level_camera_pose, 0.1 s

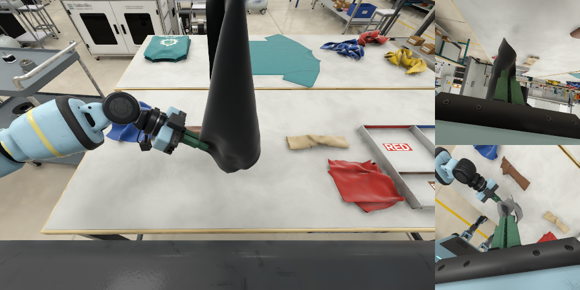R 16 28 299, -17 97 17, 61 -4 79, 2. L -37 366 287, 83 55 -7, 8 0 100, 3. Base. Head 0 52. Camera 1359, 0 79 62, 100 0 0
R504507325483597517561496579002 L491591322583555493508500600003 B500500500 E500500

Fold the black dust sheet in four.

R504507325483597517561496579005 L491591322583555493508500600001 B486516501
